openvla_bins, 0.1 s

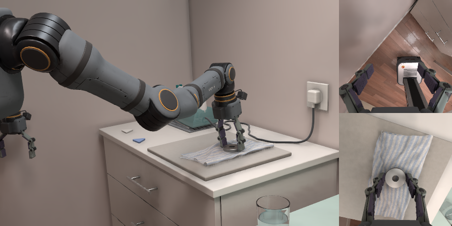R 195 95 1382, 18 92 34, 71 12 -70, 55. L -535 157 1564, 6 97 23, 97 0 -26, 106. Camera 1312, -7 -97 -23

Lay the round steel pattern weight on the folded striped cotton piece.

128 128 128 128 128 128 104 128 128 128 128 128 128 255
